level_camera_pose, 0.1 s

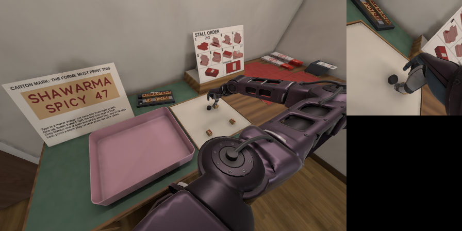R 221 456 505, 0 100 0, -39 0 92, 26, tips 13 12 104, 13 66 105, 6 37 62, -8 34 55, -18 32 50. Base. Head -49 49. Camera 523, 0 75 66, 100 0 0
R555614376500600500461500592026t500500500i500500500m500500500r500500500l500500500 B500500500 E500500

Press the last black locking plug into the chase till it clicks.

Rr500500499 E501500
